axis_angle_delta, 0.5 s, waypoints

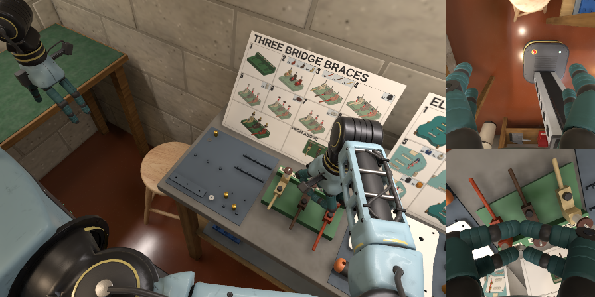R 471 -390 959, -1 1 -100, 44 90 1, 0, tips 19 -6 108, 19 6 107, -19 10 109, -19 -10 109. L 318 249 1047, 0 0 -100, 0 -100 0, 112, tips 19 66 131, 19 -66 131, -19 -66 131, -19 66 131. Base. Camera 93 -344 1553, 51 29 -81, 52 -86 2

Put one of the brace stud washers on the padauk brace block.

right position: 2.7 -4.9 -1.2; rotation: -0.89 -0.45 -0.05 0.8; thumb: 0.0 0.2 -0.1; index: 0.0 -0.3 -0.2; middle: 0.0 -0.7 -0.5; ring: 0.0 0.7 -0.5
left position: 0.0 0.1 0.0
base: 0.0 0.0 0.0
